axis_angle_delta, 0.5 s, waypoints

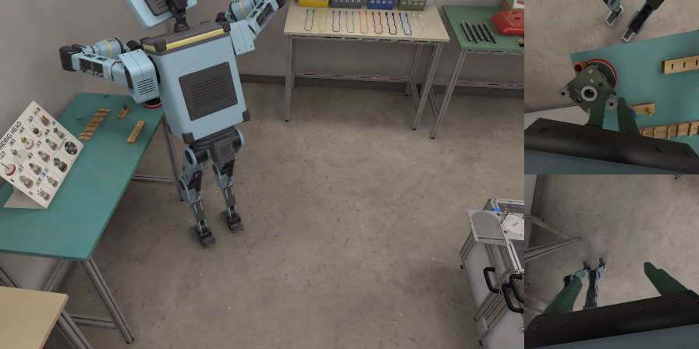R 330 -332 992, -1 1 -100, 0 -100 -1, 110. L 358 151 958, 0 0 -100, -44 90 0, 21. Base. Camera -1572 639 2107, 61 -38 -70, -55 -84 -2

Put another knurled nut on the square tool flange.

left position: -0.1 0.0 -0.2; rotation: -0.60 -0.76 -0.25 0.1; gripper: 0.0
base: 0.0 0.0 0.0
